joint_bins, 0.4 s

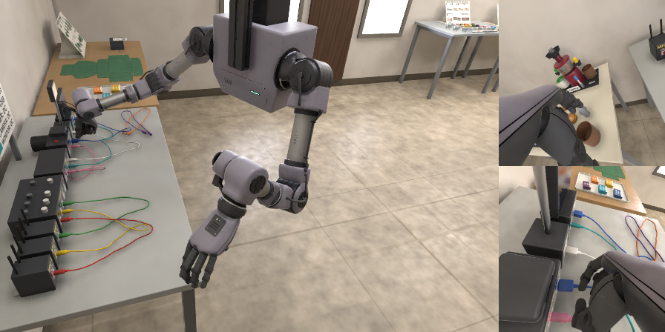R joints 3 49 66 29 -76 130, 363 -725 61, 42 5 -90, -67 -65 -35, 3, tips 16 33 109, 22 60 110, 5 44 74, -11 40 66, -27 38 60. L joints 19 13 118 13 -99 6, 521 321 263, 0 0 -100, -100 0 0, 96, tips 15 12 123, 26 -106 124, 5 -106 125, -16 -106 122, -40 -102 103. Torso joints 585. Base. Camera 863 721 897, -62 -53 -57, -68 73 6

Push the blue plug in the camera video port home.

136 127 108 126 139 116 9 128 128 128 128 128 128 128 128 128 128 128 128 128 128 128 128 128 128 128 128 128 255 128 128 128 128 128 128 128 128 128 128 128 128 128 128 128 128 128 128 128
